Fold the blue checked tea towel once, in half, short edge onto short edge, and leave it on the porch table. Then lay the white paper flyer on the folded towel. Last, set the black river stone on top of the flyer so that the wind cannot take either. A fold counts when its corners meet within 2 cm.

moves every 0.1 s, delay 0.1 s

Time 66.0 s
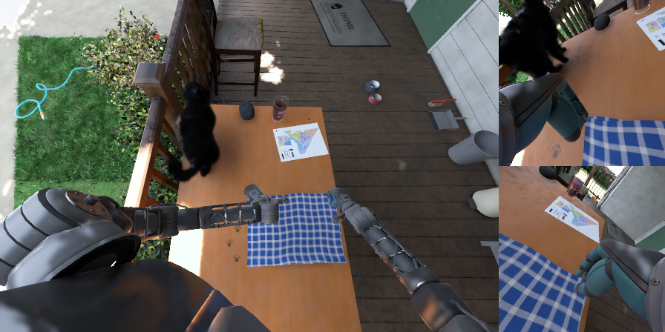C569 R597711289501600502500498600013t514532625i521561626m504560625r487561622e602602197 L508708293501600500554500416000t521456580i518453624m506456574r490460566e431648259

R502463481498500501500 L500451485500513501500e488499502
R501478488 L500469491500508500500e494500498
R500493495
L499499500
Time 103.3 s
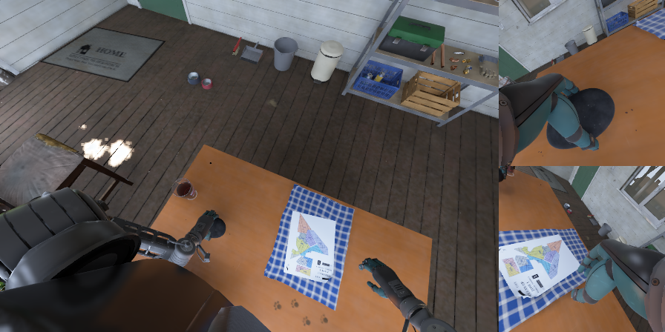C569 R605681217500600500475500597036t515521624i521572625m504572626r487572622e600573129 L464716259511599497475500403084t515505624i521405625m504405625r487408621e376623261

L555497501500501500500e535530491
L554496500500502500500e538527490
L554497499e540525490
L554497500500501500500
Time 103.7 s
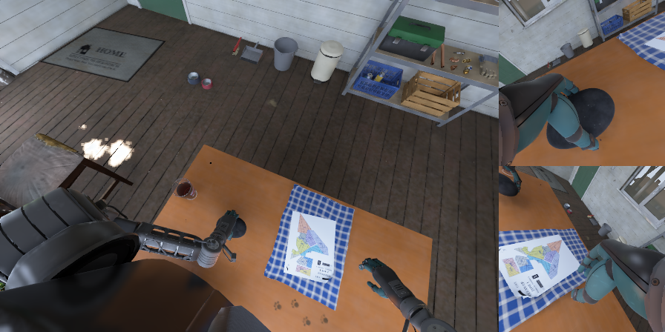C569 R605681217500600500475500597036t515521624i521572625m504572626r487572622e600573129 L487716259511599497474500404084t515505624i521405625m504405625r487408621e391636256

L555497501500501500500
L555496501500502500500t499450495i500529499r501509500
L555496500
L554496501500501499500e549511496
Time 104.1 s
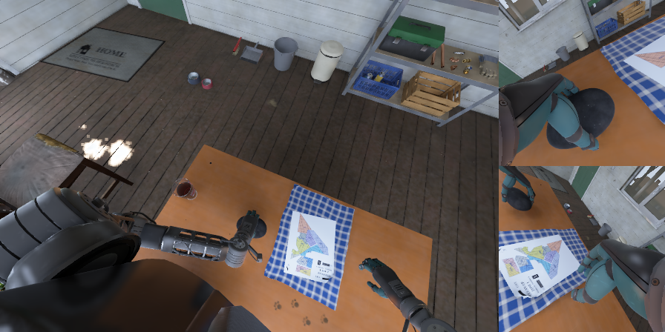C569 R604681217500600500475500597036t515521624i521572625m504572626r487572622e600573129 L513716259511599497471500404084t515505624i521405625m504405625r487408621e415646251

L551497501500501499500e546508498
L532496501500501500500
L511496499
hold
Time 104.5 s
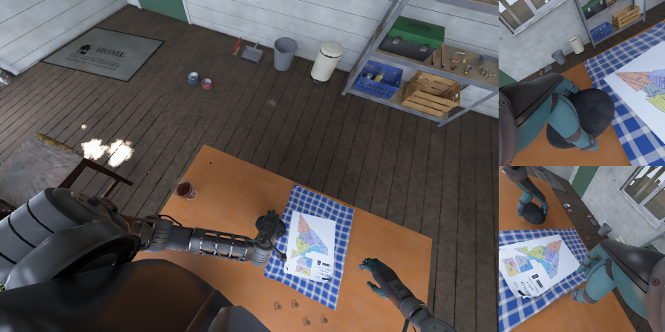C569 R605681217500600500475500597036t515521624i521572625m504572626r487572622e600573129 L530715259512599497470500405084t514505624i522406625m504405625r488408621e427648250

Lt502450496i499528500
hold
hold
L500497501
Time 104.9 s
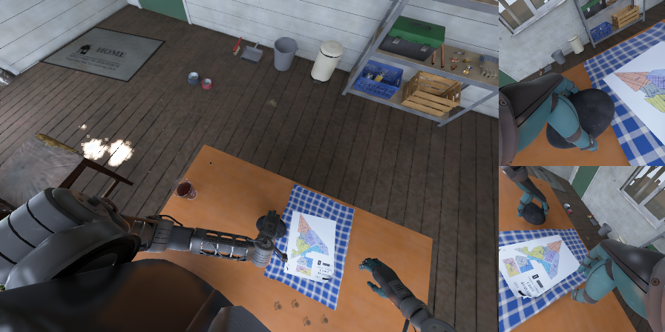C569 R605681217500600500475500597036t515521624i521572625m504572626r487572622e600573129 L530715259511599497470500405084t514505624i522405625m504405625r488408621e428648250

L501497501
hold
Lt503450496m500516499
hold
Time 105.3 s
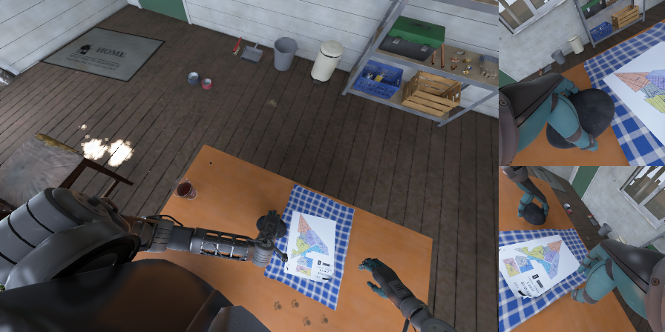C569 R605681217500600500475500597036t515521624i521572625m504572626r487572622e600573129 L530715259511599497470500405084t514505624i522405625m504405625r488408621e428648250

hold
B500497500
B503487500
B507474500
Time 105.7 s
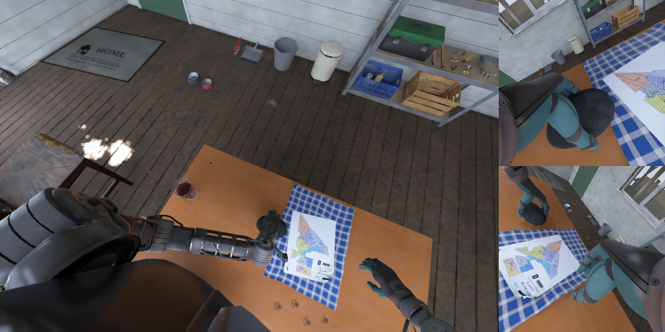C569 R604681218500600500475500597036t515521624i521572625m504572626r487572622e600573129 L530715259511599497470500405085t515505624i522405625m504405625r488408621e428648250

B509460500
B511449499
L501497498 B514443499
B515440500
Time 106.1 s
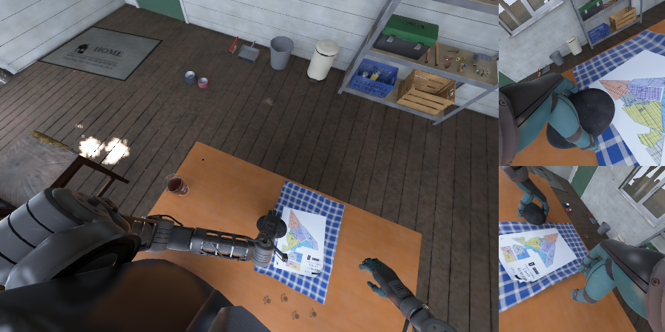C569 R604682217500600500475500597036t515521624i521572625m504572626r487572622e600573129 L530715259511599496470500405085t515505624i522405625m504405625r488408621e428648250

B514441500
B513445500
B511453499
B508464500
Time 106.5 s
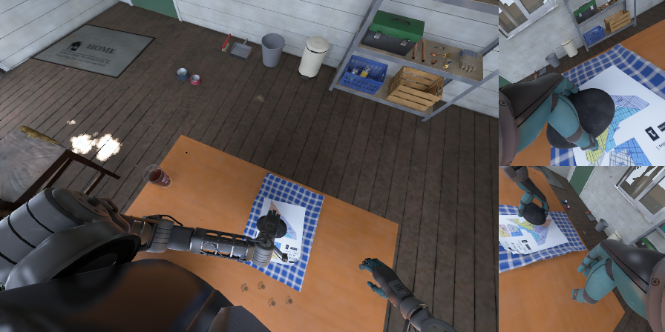C569 R605681217500600500475500597036t515521624i521572625m504572626r487572622e600573129 L530715259512599496470500405085t515505624i522405625m504406625r488408621e428648250

B505477500
B503490500
hold
hold
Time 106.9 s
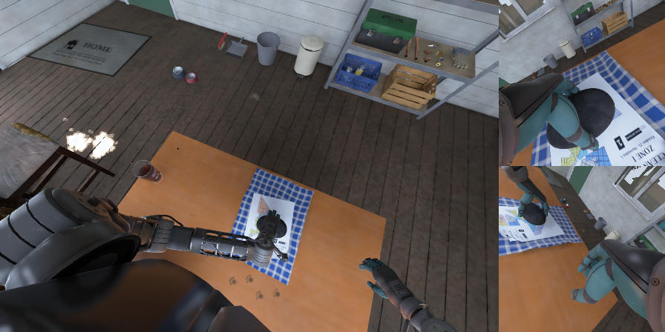C569 R605681217500600500475500597036t515521624i521572625m504572626r487572622e600573129 L530715259511599496470500405085t515505624i522405625m504406625r488408621e428648250

hold
Li498529499
hold
hold
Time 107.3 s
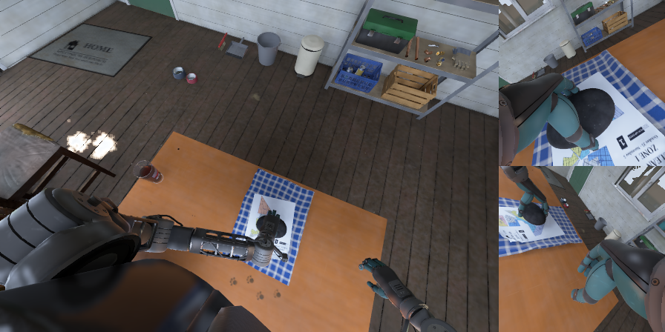C569 R604681217500600500475500597036t515521624i521572625m504572626r487572622e600573129 L530715259511599497470500405085t515505624i521405625m504406625r488408621e428648250

hold
L501508500
L501519499
L500520499
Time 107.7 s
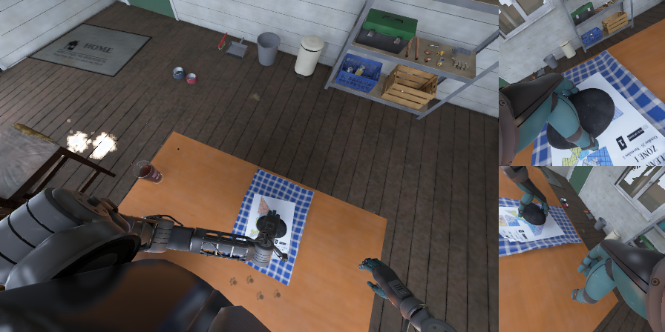C569 R604681217500600500475500597036t515521624i521572625m504572626r487572622e600573129 L530719259511599497470500405084t515505624i520405625m504406625r487408621e429648250

L501514499
L501510500
L501508501
L500504501
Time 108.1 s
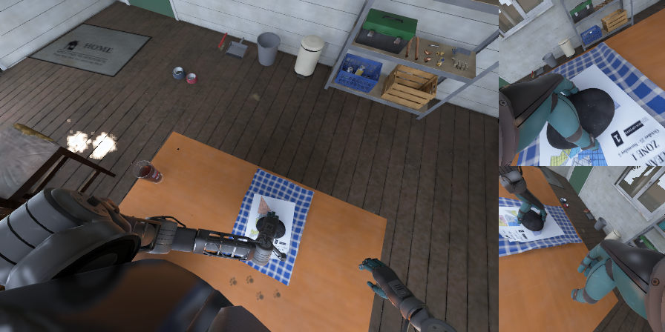C569 R604681217500600500475500597036t515521624i521572625m504572626r487572622e600573129 L530725259511599497470500405084t515505624i520405625m504406625r487408621e431648249

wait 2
L499502500t500475501i500515501m500508499r501504500
L499500500t500501500i500500501m500501500r500501500
L499499500t500502500i500498500m500498500r500498500
Lt500503500i500496500m500496500r500495500
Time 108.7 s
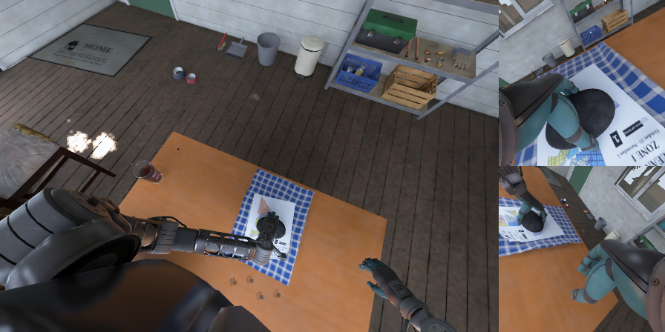C569 R604681218500600500475500597036t515521624i521572625m504572626r487572622e600573129 L531726259511599497470500405086t515506624i521405625m503406625r487408621e431648249

Lt500506499i500489498m500488500r500484500
Lt500516493i500480493m501481496r500478495
Lt500513493i500485494r500483495
Lt500507496i500493496m501492496
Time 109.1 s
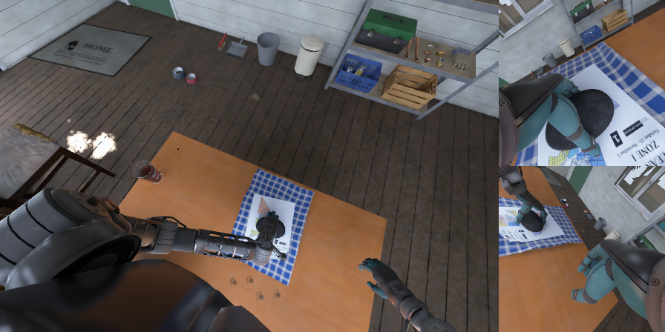C569 R604681217500600500475500597036t515521624i521572625m504572626r487572622e600573129 L530726259511599497470500405096t515515622i521393623m503394625r487393621e431648249

Lt501499499m500498498
Lt500498501
Lt500498501
hold
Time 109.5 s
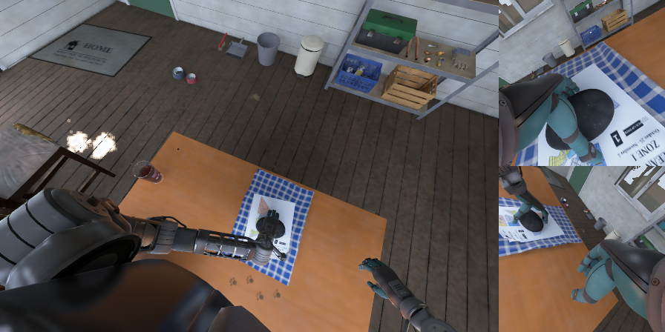C569 R605681217500600500475500597036t515521624i521572625m504572626r487572622e600573129 L530726259511599497470500405096t516521618i521386619m504386621r487385617e431648249

hold
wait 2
L499500500
hold
hold
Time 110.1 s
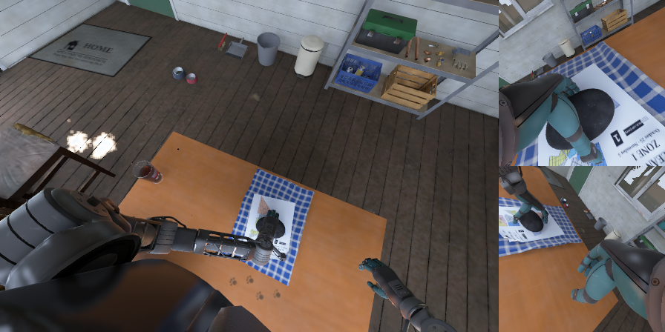C569 R605681217500600500475500597036t515521624i521572625m504572626r487572622e600573129 L530726259511599497470500405096t515520619i521386619m504386621r487385617e431648249

hold
L500480500
L500460498e488499503
L499452494
L497455489
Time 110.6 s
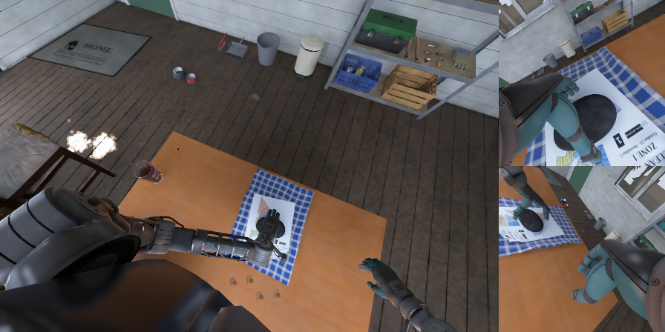C569 R605681217500600500475500597036t515521624i521572625m504572626r487572622e600573129 L530717259511599497470500405096t516520619i521386619m504386621r487385617e428648250

L494459480
L492462474
L491464469e493499487
L491465466e495498486
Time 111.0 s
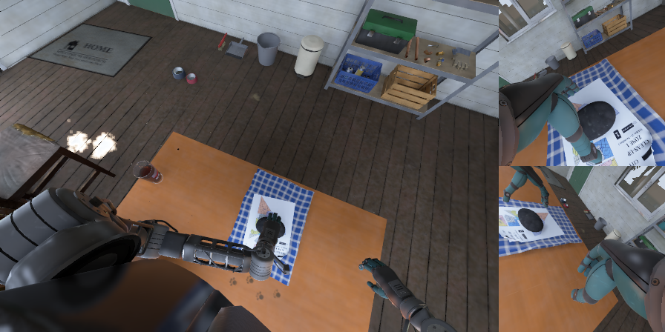C569 R604681217500600500475500597036t515521624i521572625m504572626r487572622e600573129 L527698250511599496470500404096t516520619i521386619m504386621r487385617e423648244

L490466465e496498483
L490468468
L494480480
hold
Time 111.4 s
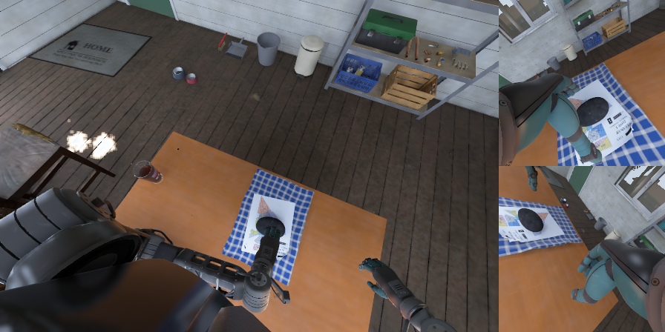C569 R604681217500600500475500597036t515521624i521572625m504572626r487572622e600573129 L523685237511599497470500404096t516520619i521386619m504386621r487385617e422647239

hold
hold
hold
L500500500
